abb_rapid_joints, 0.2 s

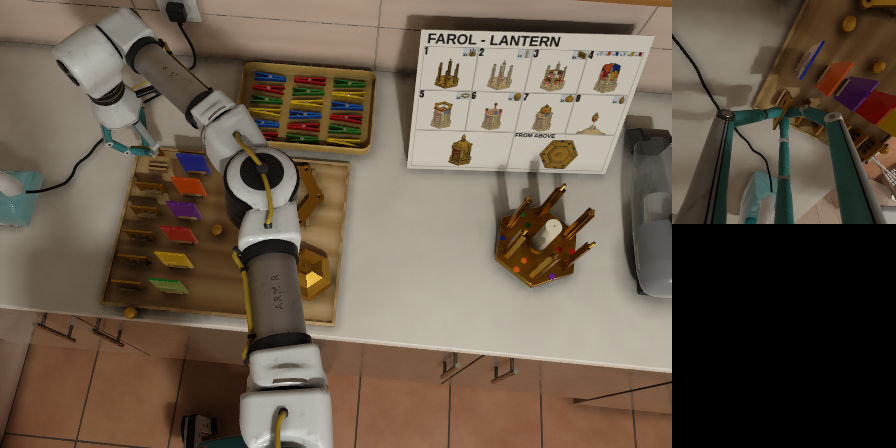R joints 83 6 -82 43 -101 90 51, 678 21 1002, 0 0 -100, -97 26 0, 0, tips 0 -9 198, 4 2 199, -3 2 200. Torso joints 458. Base. Camera 63 -264 2041, 36 -6 -93, -16 -99 0
MoveAbsJ [83.0,6.4,-81.7,42.8,-100.7,89.5,51.0], vmax, fine, tool0;
g_MoveTo 0.0;
Set_thumb [0.0,-9.0,197.7];
Set_index [4.2,2.0,198.6];
Set_middle [-2.6,1.8,199.6];
Set_torso [457.8];
Set_base [0.0,0.0,0.0];

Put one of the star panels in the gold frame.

MoveAbsJ [86.8,9.0,-80.5,46.7,-98.8,94.0,51.7], vmax, fine, tool0;
g_MoveTo 42.7;
Set_thumb [0.0,15.3,187.2];
Set_index [-27.1,-15.8,180.2];
Set_middle [31.5,-18.4,178.9];
Set_base [0.0,-0.1,0.0];
